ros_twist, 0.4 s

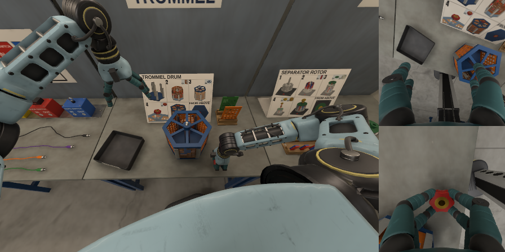R 268 -235 37, -1 0 -100, -95 31 1, 20, tips 19 -18 130, 19 19 130, -19 18 130, -19 -19 130. L 515 67 377, 0 0 -100, 0 -100 0, 112, tips 19 66 131, 19 -66 131, -19 -66 131, -19 66 131. Base. Camera 121 -25 694, 52 -18 -83, -33 -94 0

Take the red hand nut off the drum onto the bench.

right_twist: {linear: {x: 0.000, y: 0.000, z: -0.009}, angular: {x: 0.00, y: 0.00, z: 0.00}}
right_gripper: {position: 0.005}
right_thumb: {thumb_x: 0.000, thumb_y: 0.000, thumb_z: 0.000}
right_index: {index_x: 0.000, index_y: 0.000, index_z: 0.000}
right_middle: {middle_x: 0.000, middle_y: 0.000, middle_z: 0.000}
right_ring: {ring_x: 0.000, ring_y: 0.000, ring_z: 0.000}
left_twist: {linear: {x: 0.000, y: 0.000, z: 0.000}, angular: {x: 0.00, y: 0.00, z: 0.00}}
left_gripper: {position: 0.112}
left_thumb: {thumb_x: 0.000, thumb_y: 0.000, thumb_z: 0.000}
left_index: {index_x: 0.000, index_y: 0.000, index_z: 0.000}
left_middle: {middle_x: 0.000, middle_y: 0.000, middle_z: 0.000}
left_ring: {ring_x: 0.000, ring_y: 0.000, ring_z: 0.000}
cmd_vel: {linear: {x: 0.000, y: 0.000}, angular: {z: 0.000}}
